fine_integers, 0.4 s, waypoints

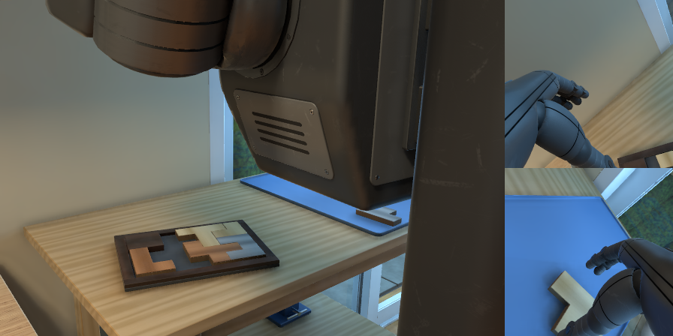R 517 -502 859, 0 1 -100, 88 47 0, 76, tips 13 -5 105, 20 83 105, 5 84 105, -8 34 55, -18 32 50. L 514 -25 1144, 0 0 -100, -100 0 0, 81, tips 13 10 103, 18 -89 104, 3 -90 105, -11 -90 102, -24 -88 86. Base. Camera -269 368 1204, 79 -55 -27, -57 -82 1
51728,-50209,85925,-16157,-26835,-115,7563,1269,-484,10464,1969,8310,10534,541,8369,10517,-824,3387,5532,-1788,3242,4980,51353,-2511,114423,22233,-22195,-40,8060,1264,1033,10331,1774,-8903,10426,333,-8952,10525,-1054,-9012,10209,-2366,-8786,8575,0,0,0

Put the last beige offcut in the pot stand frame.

52239,-52312,85073,-17684,-25925,30,7536,1274,-477,10467,1965,8252,10536,538,8321,10514,-824,3387,5537,-1762,3250,4936,51331,-2515,114399,22231,-22193,-32,8060,1264,1033,10331,1774,-8903,10426,333,-8952,10525,-1054,-9012,10209,-2366,-8786,8575,12,17,-5
